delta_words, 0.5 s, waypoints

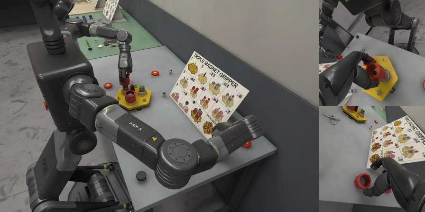R 253 683 563, 0 100 0, -19 0 98, 73, tips 15 3 124, 24 91 125, 6 91 126, -10 40 66, -22 39 59. L -203 641 1010, 1 100 0, -3 0 100, 53, tips 14 -12 124, 24 -80 125, 6 -80 125, -10 -43 56, -22 -42 51. Base. Camera 1597, 0 65 76, 100 0 0

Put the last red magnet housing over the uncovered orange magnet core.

R right 2 down 22 near 1 tipaway 0 open 1t500500500i500500500m500500500r500500500l500500500 L left 1 down 36 tipaway 0 close 15t501477496i499510498m500513497r500501500l501501501 B500500500
